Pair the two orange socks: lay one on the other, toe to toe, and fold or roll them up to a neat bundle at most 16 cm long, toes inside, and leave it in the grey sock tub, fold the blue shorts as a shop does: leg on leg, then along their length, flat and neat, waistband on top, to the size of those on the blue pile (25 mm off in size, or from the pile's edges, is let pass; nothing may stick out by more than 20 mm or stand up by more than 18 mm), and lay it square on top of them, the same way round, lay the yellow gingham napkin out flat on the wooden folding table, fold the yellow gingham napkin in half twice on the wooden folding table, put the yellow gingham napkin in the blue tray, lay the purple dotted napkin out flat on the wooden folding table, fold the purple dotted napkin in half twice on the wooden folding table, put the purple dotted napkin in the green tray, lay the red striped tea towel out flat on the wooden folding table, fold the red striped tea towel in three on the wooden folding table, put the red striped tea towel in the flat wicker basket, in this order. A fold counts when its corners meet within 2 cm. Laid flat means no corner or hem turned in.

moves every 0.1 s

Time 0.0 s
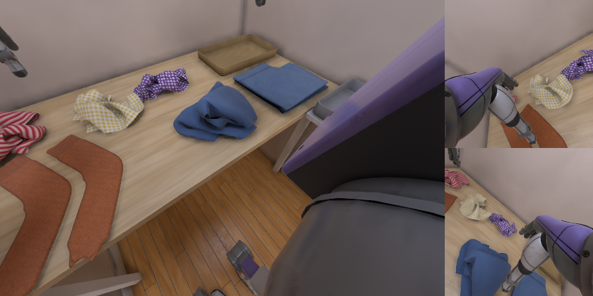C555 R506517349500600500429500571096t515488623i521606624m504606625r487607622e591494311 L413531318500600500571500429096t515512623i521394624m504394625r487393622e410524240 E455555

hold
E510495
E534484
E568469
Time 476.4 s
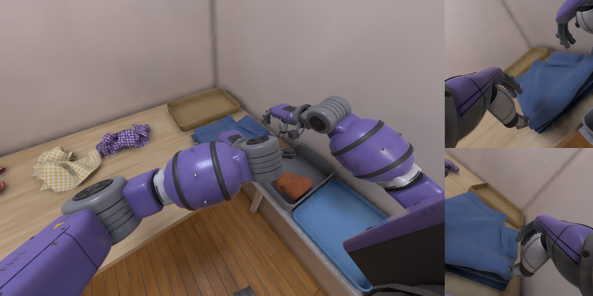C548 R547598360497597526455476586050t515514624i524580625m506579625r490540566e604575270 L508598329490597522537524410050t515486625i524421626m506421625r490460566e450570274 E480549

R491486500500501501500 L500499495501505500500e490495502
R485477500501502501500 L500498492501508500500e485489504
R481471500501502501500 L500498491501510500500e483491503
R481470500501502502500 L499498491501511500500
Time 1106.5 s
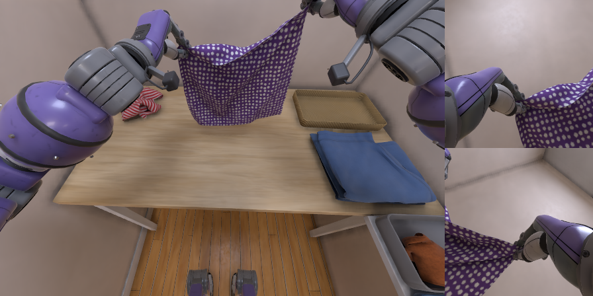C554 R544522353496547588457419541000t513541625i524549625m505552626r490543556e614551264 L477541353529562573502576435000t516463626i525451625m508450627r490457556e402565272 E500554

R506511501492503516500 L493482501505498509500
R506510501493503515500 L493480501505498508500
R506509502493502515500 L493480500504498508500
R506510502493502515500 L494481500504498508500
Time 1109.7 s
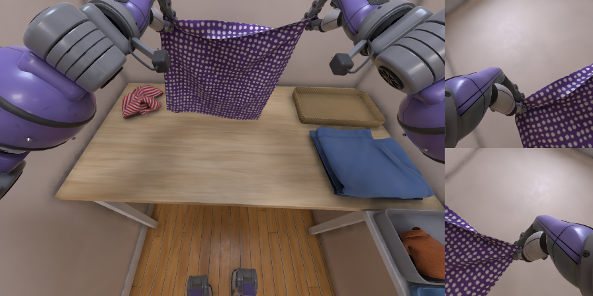C554 R547529353483558580488418556000t513541625i524549625m505552626r490543556e612557263 L472528353514558580491582443000t516463626i525451625m508450627r490457556e400556277 E500555

B457500500
B448500500
B441500499
B436500499
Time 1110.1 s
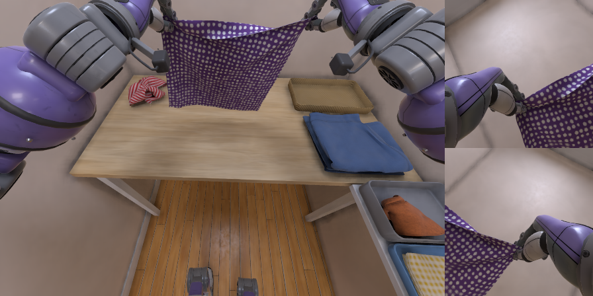C554 R547528353483557580488418556000t513541625i524549625m505552626r490543556e612558265 L472528353514558581491582443000t516463626i525451625m508450627r490457556e400556279 E500554

B433500500
B434500500
B437500500
B441500499
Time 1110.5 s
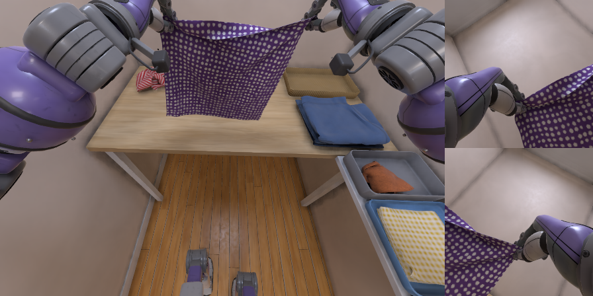C554 R547528353483557580488418556000t513541625i524549625m505552626r490543555e612558265 L472528353514557581491582443000t516463626i525451625m508450627r490457556e400556280 E500554

B446501499
B452501500
R500500500 B462500500
B472500500
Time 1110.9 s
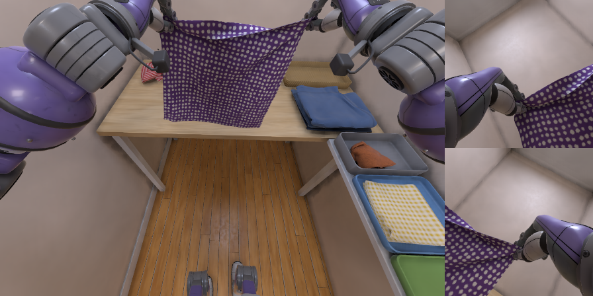C554 R547528353483557580488418556000t513541625i524549625m505552626r490543555e612558264 L472527353514557581491582443000t516463626i525451625m508450627r490457556e401556278 E500554

B484500500
hold
hold
hold
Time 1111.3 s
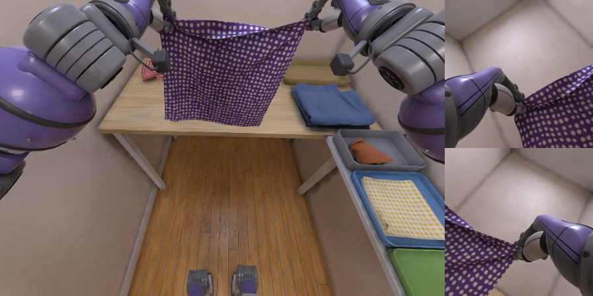C554 R547528353483557580488418556000t513541625i524549625m505552626r490543555e612558261 L472528353514558581491582443000t516463626i525451625m508450627r490457556e400556276 E500554

hold
hold
hold
hold
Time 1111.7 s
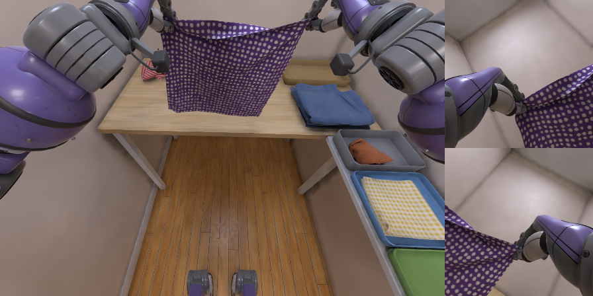C554 R547528353483557580488418556000t513541625i524549625m505552626r490543555e612558262 L472528353514558581491582443000t516463626i525451625m508450627r490457556e400556276 E500554

hold
hold
hold
hold
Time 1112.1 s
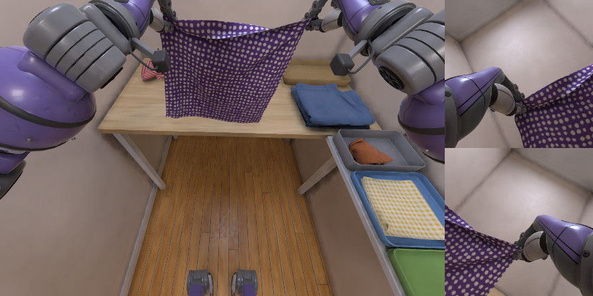C554 R547528353483557580488418556000t513541625i524549625m505552626r490543555e612558262 L472528353514558581491582443000t516463626i525451625m508450627r490457556e400556276 E500554

R499506499 L499507499
R498512497499500500500 L498516497499500500500
R497518495498501500500 L498525495498500500500
R496523494497501499500 L498531493498500501500
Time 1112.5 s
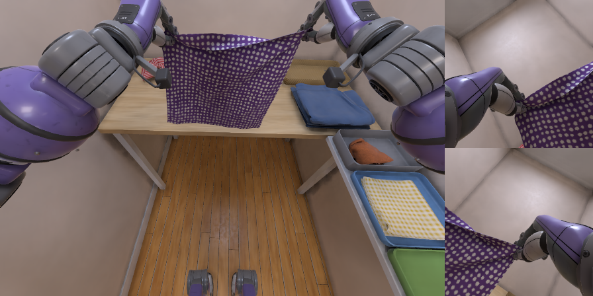C554 R546534352484559579488419558000t513541625i524549625m505552626r490543555e612560260 L471536352514559580491581442000t516463626i525451625m508450627r490457556e399559273 E500554

R496526494497501499500 L498535493498500501500
R497527494 L498535493497500500500e494511483
R497527494498501500500 L498535493497500500500e494510483
R496527494497501500500 L498534493497500501500e495510483
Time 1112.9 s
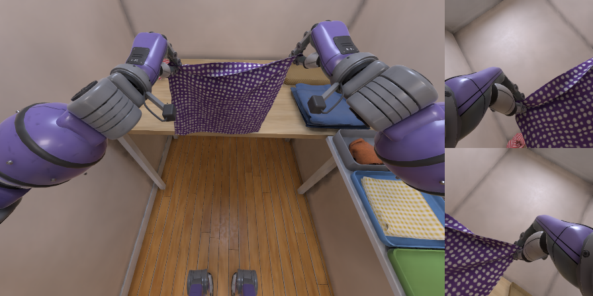C554 R545546349485562577488421561000t513541625i524549625m505552626r490543555e611565256 L470551348513562577490578439000t516463626i525451625m508450627r490457556e397565265 E500554

R496527494497501499500 L497535493e496511483
R496527494497500499500 L496535494498500501500e496510483
R496529494496500499500 L497535494497500500500e498510484
R497530495496500500500 L497534495496500500500e499508485
